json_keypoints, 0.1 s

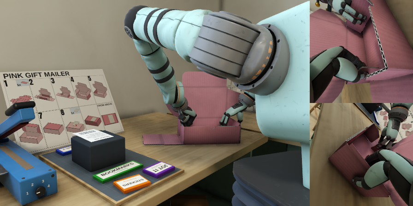R 511 -120 836, 10 -2 -99, 23 97 0, 21, tips 13 25 103, 18 59 105, 3 58 105. L 581 52 841, 43 3 -90, -21 97 -8, 0, tips 12 -33 104, 18 -42 105, 2 -44 105. Base. Camera -318 511 1118, 92 -34 -17, -34 -94 1
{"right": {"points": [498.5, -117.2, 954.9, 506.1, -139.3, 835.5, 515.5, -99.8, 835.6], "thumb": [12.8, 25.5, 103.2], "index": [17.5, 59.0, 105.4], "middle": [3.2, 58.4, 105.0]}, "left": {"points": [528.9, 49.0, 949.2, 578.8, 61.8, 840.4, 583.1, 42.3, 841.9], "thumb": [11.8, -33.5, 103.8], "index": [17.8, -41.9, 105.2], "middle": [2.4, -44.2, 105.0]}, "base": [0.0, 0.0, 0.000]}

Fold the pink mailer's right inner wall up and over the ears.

{"right": {"points": [499.0, -117.8, 954.4, 508.2, -132.5, 835.0, 514.0, -107.9, 835.1], "thumb": [13.8, 39.0, 99.2], "index": [17.0, 44.5, 101.4], "middle": [3.3, 51.5, 103.0]}, "left": {"points": [530.4, 48.9, 944.9, 579.7, 62.0, 835.8, 584.0, 42.5, 837.3], "thumb": [16.3, -61.5, 89.2], "index": [14.8, -18.5, 90.8], "middle": [3.5, -36.8, 101.2]}, "base": [-0.1, -0.1, 0.000]}
